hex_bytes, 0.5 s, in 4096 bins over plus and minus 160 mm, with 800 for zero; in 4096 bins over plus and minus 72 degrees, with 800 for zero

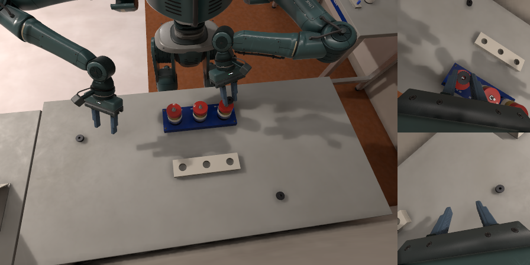R -301 669 304, -17 85 -50, -93 3 36, 56. L 133 636 404, 21 87 -45, -89 -1 -45, 28. Base. Camera 787, 3 92 39, 100 -3 0

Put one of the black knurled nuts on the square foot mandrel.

988D119D77687CD8C37D679980183D8087FF7FBD40800800800
